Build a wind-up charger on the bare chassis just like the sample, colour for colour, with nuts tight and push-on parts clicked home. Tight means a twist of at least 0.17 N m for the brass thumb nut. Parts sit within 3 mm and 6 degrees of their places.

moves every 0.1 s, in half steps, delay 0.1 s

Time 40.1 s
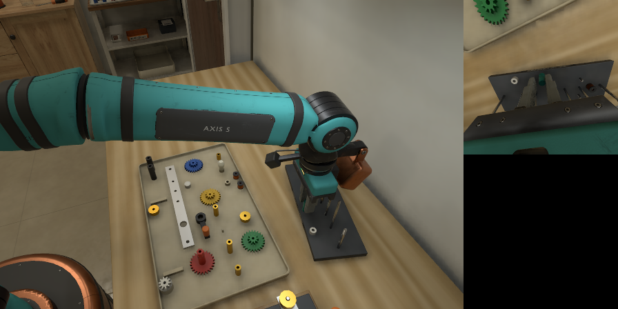C543 R537637352500600501482499598019

hold
hold
R498480500
R498460500
R489432506
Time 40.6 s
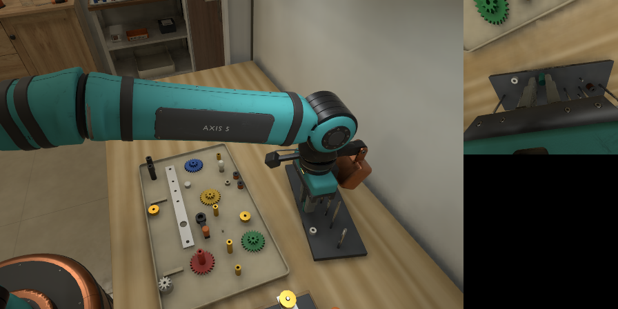C543 R537636352500600500482500598019

R475416516500502500503
R446424537500506500500
R418442558500508500504
R395470577500510500500
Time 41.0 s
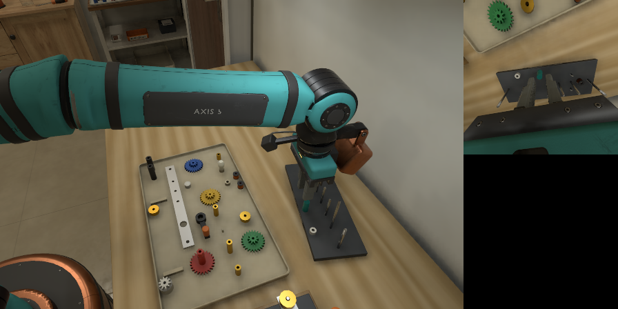C543 R534625354500600500483500598022

R385486585500512500500
R380498585500514500500
R380506583500514500500
R378512581502512500500
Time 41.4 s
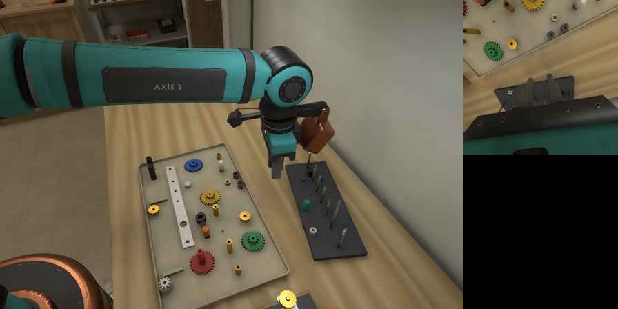C543 R517622367500600500489500599026

R380520582502512502500
R388528578502512502500
R402536572500510502500
R426540557500508500500
